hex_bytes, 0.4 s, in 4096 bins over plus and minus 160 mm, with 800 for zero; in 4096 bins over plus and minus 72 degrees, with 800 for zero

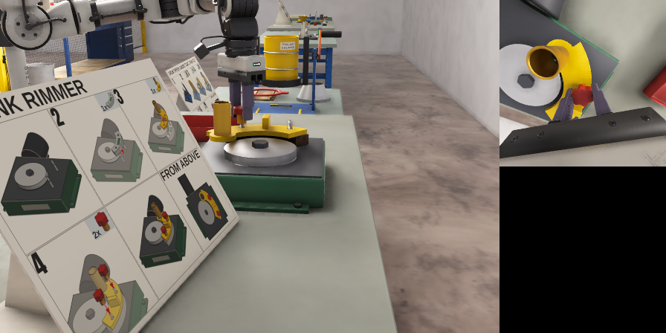R -18 246 1132, 1 100 -1, -57 1 82, 32. Base. Camera 369, 0 31 95, 100 1 0

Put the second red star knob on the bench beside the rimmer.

8047F97A6800800800FFF800800800
